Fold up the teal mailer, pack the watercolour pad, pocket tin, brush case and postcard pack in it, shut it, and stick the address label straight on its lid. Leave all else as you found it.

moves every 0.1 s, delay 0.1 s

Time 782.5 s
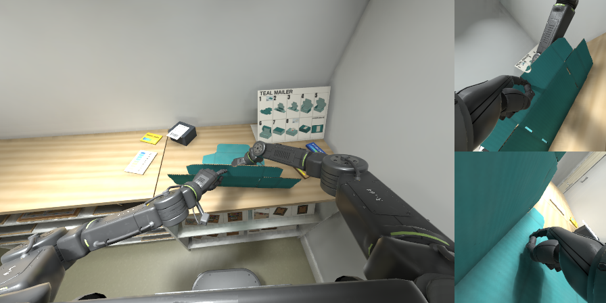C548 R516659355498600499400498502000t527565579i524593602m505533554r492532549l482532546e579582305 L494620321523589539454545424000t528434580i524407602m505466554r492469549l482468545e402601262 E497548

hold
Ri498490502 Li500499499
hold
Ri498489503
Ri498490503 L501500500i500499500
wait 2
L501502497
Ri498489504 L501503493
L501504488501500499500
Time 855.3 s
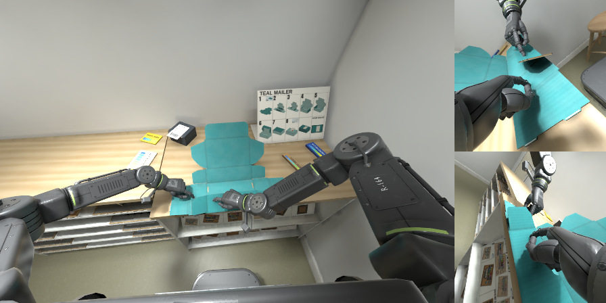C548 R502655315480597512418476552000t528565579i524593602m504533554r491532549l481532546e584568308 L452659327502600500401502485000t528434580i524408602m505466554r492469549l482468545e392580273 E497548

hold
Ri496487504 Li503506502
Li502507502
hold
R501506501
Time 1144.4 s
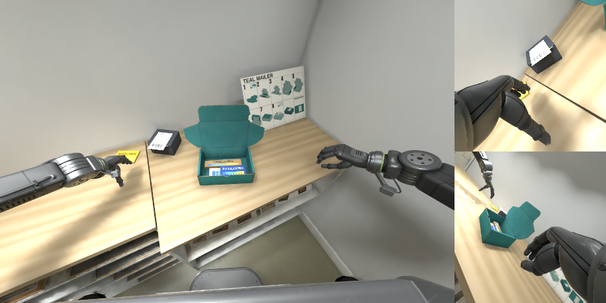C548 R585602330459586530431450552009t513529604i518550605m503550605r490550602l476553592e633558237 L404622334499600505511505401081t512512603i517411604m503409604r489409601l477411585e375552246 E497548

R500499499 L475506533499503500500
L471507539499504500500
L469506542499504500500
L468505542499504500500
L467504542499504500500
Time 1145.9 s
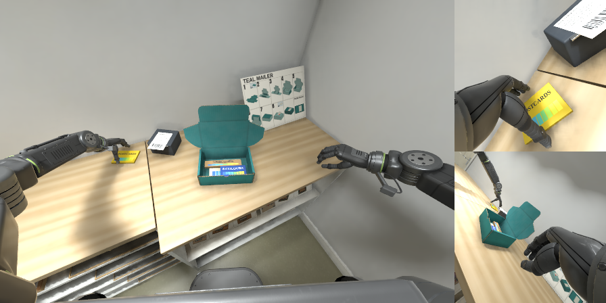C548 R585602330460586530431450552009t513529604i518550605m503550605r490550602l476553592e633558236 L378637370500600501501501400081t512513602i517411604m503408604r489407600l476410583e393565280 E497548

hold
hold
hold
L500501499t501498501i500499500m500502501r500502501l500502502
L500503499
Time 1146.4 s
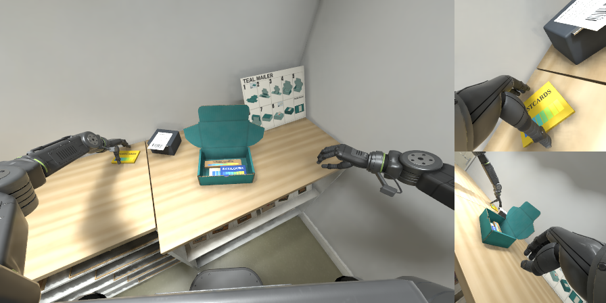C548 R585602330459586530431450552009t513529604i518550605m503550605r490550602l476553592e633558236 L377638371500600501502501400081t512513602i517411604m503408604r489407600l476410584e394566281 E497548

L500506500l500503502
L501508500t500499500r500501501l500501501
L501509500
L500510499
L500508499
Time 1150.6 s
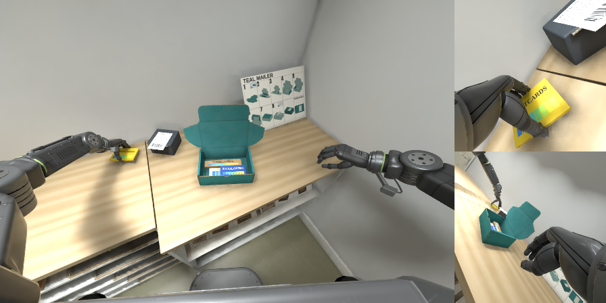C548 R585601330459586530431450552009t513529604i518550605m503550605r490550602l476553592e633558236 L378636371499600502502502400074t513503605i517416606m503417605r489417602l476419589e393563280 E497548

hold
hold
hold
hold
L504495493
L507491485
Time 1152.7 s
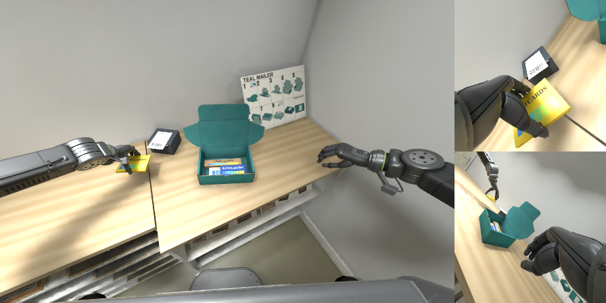C548 R585601330459586530431450552009t513529604i518550605m503550605r490550602l476553592e633558236 L415616341499600504506504400074t513503605i517416606m503417606r489417602l476419589e378549256 E497548

L551491498
L552492498
L552493498e516495534
L552493499
L552493500
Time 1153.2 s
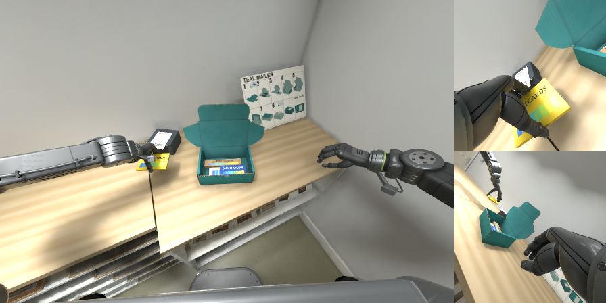C548 R585602330459586530431450552009t513529604i518550605m503550605r490550602l476553592e633558236 L438614341499600504506504400074t513503605i517416606m503417606r489417602l476419589e383549268 E497548

L552495501
L552496503e528498539
L553498504e531495540
L552499505e535493540
L552500506
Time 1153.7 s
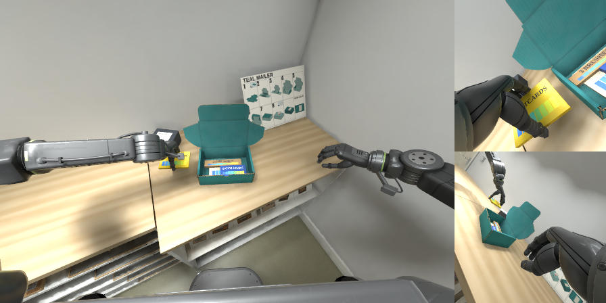C548 R585601330459586530431450552009t513529604i518550605m503550605r490550602l476553592e633558236 L459613343499600504506504400074t513503605i517416606m503417606r489417602l476419589e394547284 E497548

L552501507
L551502507500500499500e543501534
L551502507
L551502506
L551501506e546499526
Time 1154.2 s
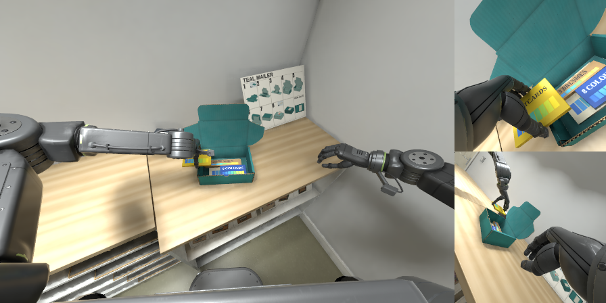C548 R585601330459586530431450552009t513529604i518550605m503550605r490550602l476553592e633558236 L478613346500600504506504400074t513503605i517416606m503417606r489417602l476419589e411547297 E497548

L551501505e549494524
L550502505500501500500e552488521
L548507507499501500500
L544514510498500500500e550504515
L537516511498500499500
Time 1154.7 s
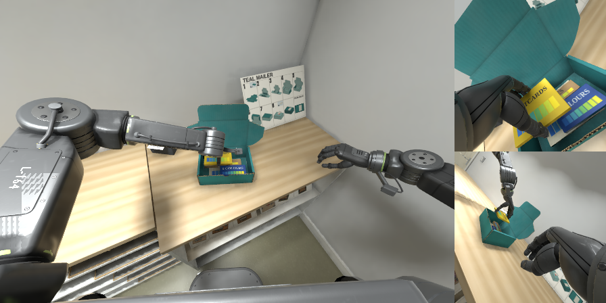C548 R585601330459586530431449552009t513529604i518550605m503550605r490550602l476553592e632558236 L498616350499600502506502400074t513503605i517416606m503417606r489417602l476419589e430545306 E497548

L527515508
L516510504
hold
L502501500
hold
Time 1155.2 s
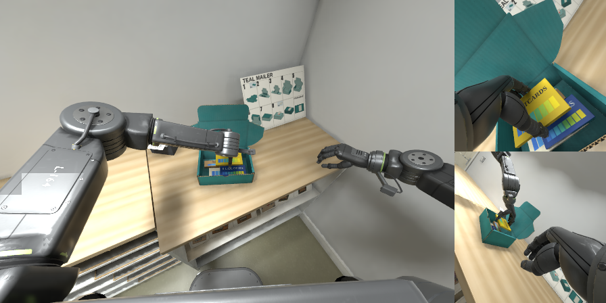C548 R585601330459586530431450552009t513529604i518550605m503550605r490550602l476553592e632558236 L506621352500600501506501400074t513503605i517416606m503417606r489417602l476419589e438549308 E497548

hold
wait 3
L497499499
hold
hold
hold
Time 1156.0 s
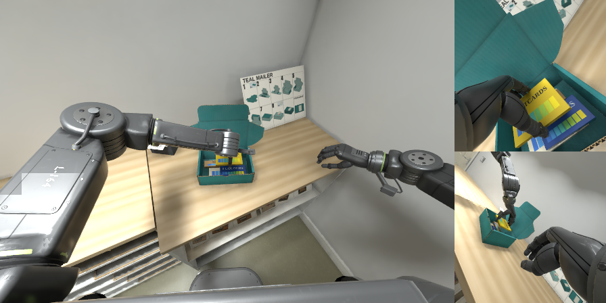C548 R585601330459586530431449552009t513529604i518550605m503550605r490550602l476553592e632558236 L505621352500600501506501400074t513503605i517416606m503417606r489417602l476419589e438549308 E497548

hold
L499503499
L499507498
L499514498
L499519497
L498523497
L498524497
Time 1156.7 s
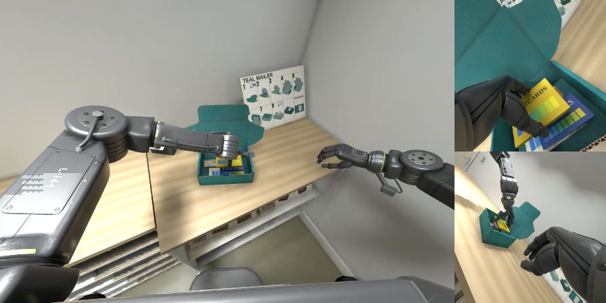C548 R585601330459586530431449552009t513529604i518550605m503550605r490550602l476553592e632558236 L505625352500600501506501400074t513503605i517416606m503417606r489417602l476419589e439553308 E497548

L499522498e505512500
L499519498
L499514499
L499510498
L499506499
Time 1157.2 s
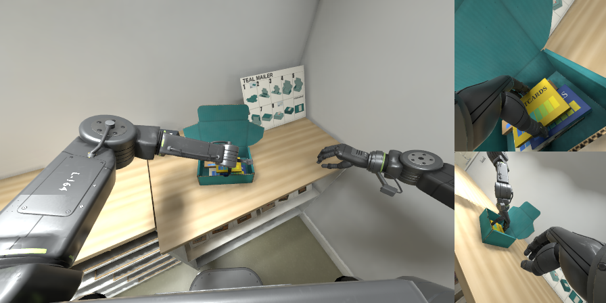C548 R585602330459586530431449552009t513529604i518550605m503550605r490550602l476553592e632558236 L505634352500600501506501400074t513503605i517416606m503417606r489417602l476419589e440557308 E497548

hold
hold
L500500499
L500500499
hold
L499500499
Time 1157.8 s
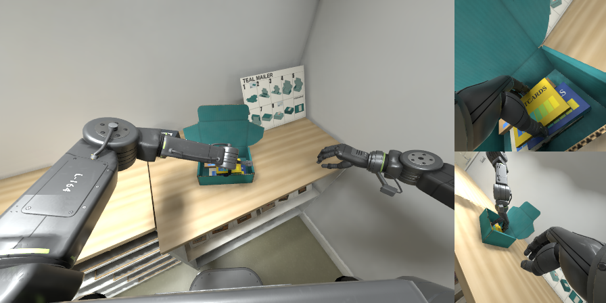C548 R585601330459586530431449552009t513529604i518550605m503550605r490550602l476553592e632558236 L505635352500600501506501400074t513503605i517416606m503417606r489417602l476419589e440558308 E497548

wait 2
Lt500490501i500503501m501503500l501501501
Lt500497500i500501500m500501500r500501500l500500501
Lt500501500i500499500m500499500r500499500
L499500499t500501500m500498500r500498500l500499499
Lt500501500i500497499m500498500r500497500l500497499
Lt500501500i500497499m500497500r500497500l500495498
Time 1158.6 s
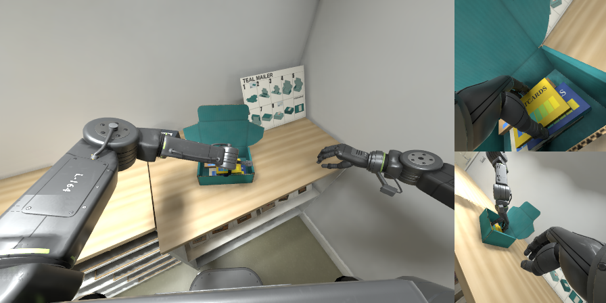C548 R585601330459586530431449552009t513529604i518550605m503550605r490550602l476553592e632558236 L505635352500600501506501400078t513505605i517415606m503415606r489415602l477420590e440558308 E497548

Lt500503499i500494497m500496500r500496500l499494497
Lt500504499i500493497
Li500496498
Li500499500
Lt500500501i500501500
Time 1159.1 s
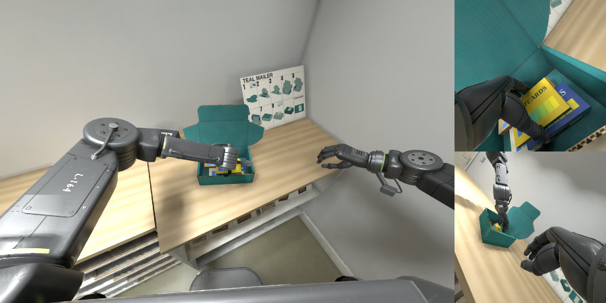C548 R585601330459586530431449552009t513529604i518550605m503550605r490550602l476553592e632558236 L505635352500600501506501400081t512509603i517412605m503411606r489411602l476414587e440558308 E497548

Lt500501500m500499500r500499500l501500500
Li500499500r500498500l501499500
Lt500501499i500498499m500499499l500497498
Lt500502499i501498499m500499499l500496498
Ll500497498
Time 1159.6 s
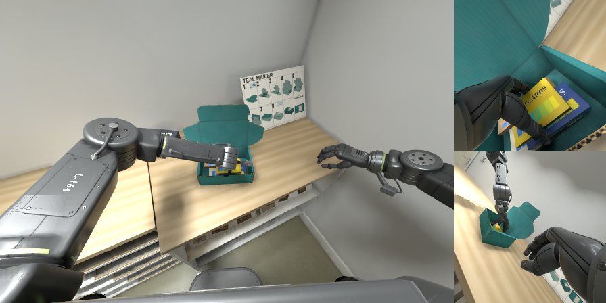C548 R585601330459586530431449552009t513529604i518550605m503550605r490550602l476553592e632558236 L505635352500600501506501400081t512510603i517412604m503410605r489409602l477413586e440558308 E497548

Li500498500
Li500499500
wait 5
Ll500501501
hold
hold
hold
hold
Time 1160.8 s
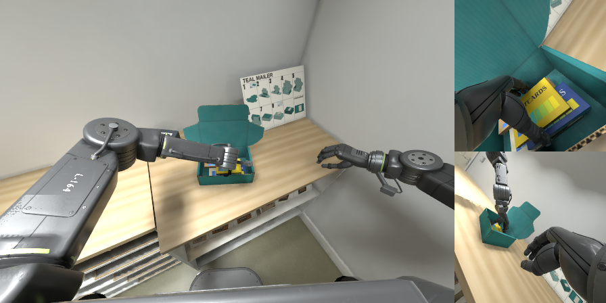C548 R585601330459586530431449552009t513529604i518550605m503550605r490550602l476553592e632558236 L505635352500600501506501400081t512512603i518410604m503410605r489409602l477412585e440558308 E497548

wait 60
L499499499
L499497499
L499495499
L499491499
L498488499
L497482498
L496475496
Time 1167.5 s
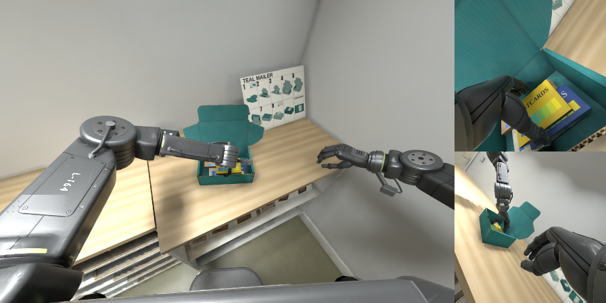C548 R585602330459586530431449552009t513529604i518550605m503550605r490550602l476553592e632558236 L505632352500600501506501400081t512512603i518410604m503410605r489409602l477412585e439556308 E497548

L496468494e493478500
L495463494
L496465494
L496471495
L497482496
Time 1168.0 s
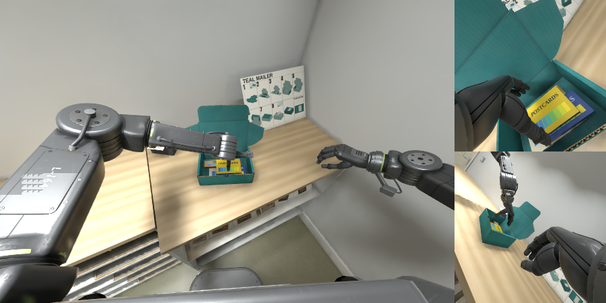C548 R585602330459586530431449552009t513529604i518550605m503550605r490550602l476553592e632558236 L504619350500600502506502400081t512512603i518410604m503410605r489409602l477412585e435548307 E497548

L498490498
hold
hold
hold
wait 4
R496500503500499500500t500496500i500504500m500505500r500504500l501504500 L493498497502502500500t500490502i500503501m500503501r500505500l500503502
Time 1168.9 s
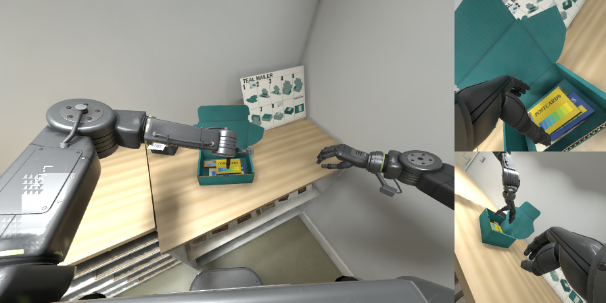C548 R585602330459586530431449552009t513528604i518550605m503550605r490550602l476553592e632558236 L503617350500600501506501400081t512511603i518410604m503410605r489409602l477412585e435547307 E497548

R493500508500498500500t500490500i500510500m500510500r500508500l500507500 L486496496504506500500t500484502i500508502m500509501r500510500l500507504
R488501515501496500500t500485500i500515500m500512500r500513500l499514500 L476493493506510499500t500482501i500510501m500511500r500512500l500509504
R485500520501495501500t500486500i500514500m500513500l500513500 L469491491508513498500t500486501i500510501m500512500r500512500l500509504e460491487
R485500520501495501500m500510500r500510500l501510499 L468491491508513498500t500495500i500511500m500512500r500512500l500509503
R487500518501496500500r500506500 L471491491508512498500t500495500i500512500m500512500r500510500l500509502
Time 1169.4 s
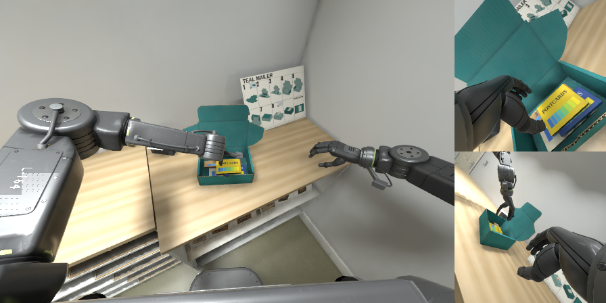C549 R580602336457586528429448547042t513512604i518567605m503566605r490565602l477569592e632554245 L494614347503599511491511401054t512492605i518425606m503426605r489427602l476425591e423544303 E497548

R488501515501496500500e497495526 L475492492507511498500t501491499i500503500m500501500r500503500l500503501
R487501516501496501500l500501500 L473493491507512498500t500498500i500500499m500501500r500501500l500502500
R485502519500495501500r500501500 L467492490508513498500i500502500m500502500r500502500l500502500
R482502523501494502500 L462491490509515498500t500493499i500508499m500506499e452499468
R481502525501494502500 L458490490510516498500t500501500i500502500m500502500r500502500
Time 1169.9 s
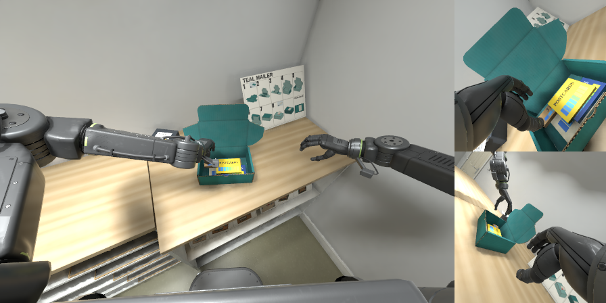C548 R575602344454585525426447542044t513511604i518567605m503568605r490568602l477570592e630554256 L482610345508597521474523406041t513486604i518433605m503432605r489431602l477430592e406543294 E497548

R481502525501494502500e488517533 L458489491511517498500t500497500i500502500m500501500
R482501525501494501500 L458488492511517497500t500505500i500499500
R482502524501494501500 L460490496510518496500t500503500
R482502525501494501500e484519531 L462494503508518495500
R481502525502494501500 L464497509507518495500
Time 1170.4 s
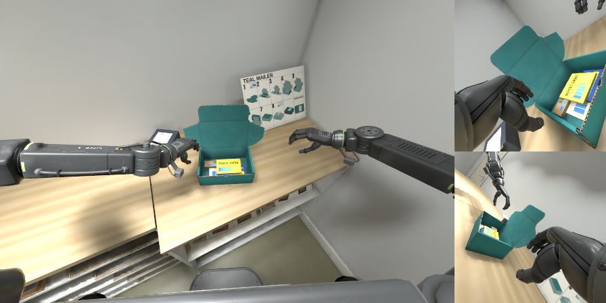C548 R568604355450584522423446534044t513511604i518567605m503568605r490568602l477570592e626560269 L466607344519593531454536419044t513489604i518433605m503432605r489432602l477430592e389545277 E497548

R481503526501494501500e480521531 L464498513507518494500
R482502526501495501500 L465498515507518494500
R484502526501496501500e478520529 L464498515507519494500
R485501526501497501500 L464498514507519494500
R485501527501498501500e474519528 L464497514506519494500
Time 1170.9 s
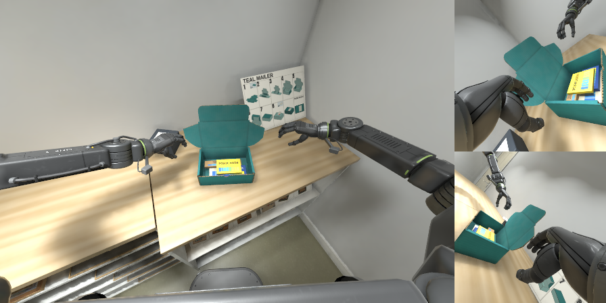C549 R561605366447583519422444529044t513511604i518567605m503568605r490568602l477570592e618568281 L453606350535588533438548437044t513489604i518433605m503432605r489432602l477430592e383547268 E497548

R485500528501498501500 L466498515506518494500
R485501529501498501500e468516530 L468499517506518494500
R485501525 L476499525505517495500
R484501517 L488500536504516495500
R484500509e484508511 L501500543503514496500
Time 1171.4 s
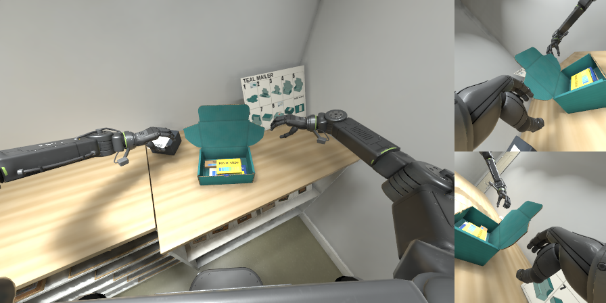C549 R556605375446582518422443526044t513511604i518567605m503568605r490568602l477570592e607573291 L443606359548583529430556456044t513489604i518433605m503432605r489432602l477430592e387550273 E497548

R484501504 L511501543502512497500
R484501501 L518500535502508498500
R484501500 L523501524
R485500499 L523501514501502500500
R488500499 L520500508
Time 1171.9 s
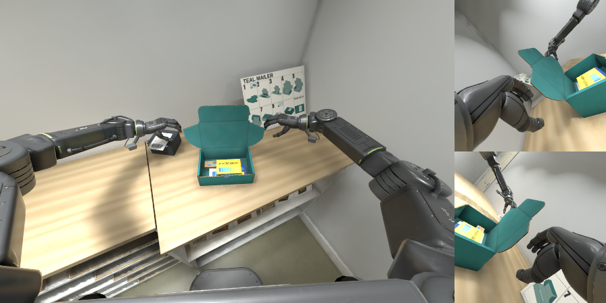C549 R549607377446582518422443526044t513511604i518567605m503568605r490568602l477570592e604576292 L450607372553581525427559465044t513489604i518433605m503432605r489432602l477430592e399555288 E497548

R491499499 L514500504
L509500501
R498499499
hold
hold
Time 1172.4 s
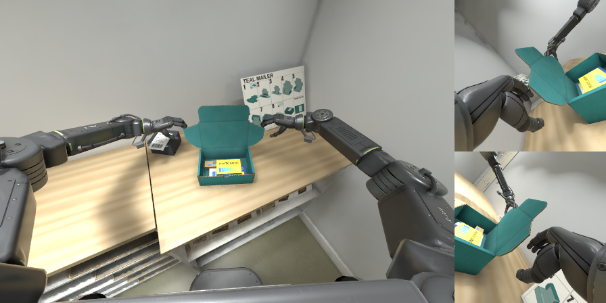C549 R547607377446582519422443526044t513511604i518567605m503568605r490568602l477570592e603576293 L453607373553581525427559466044t513489604i518433605m503432605r489432602l477430592e401556290 E497548

hold
hold
hold
R499499498
hold
hold
R499499499 L501499499
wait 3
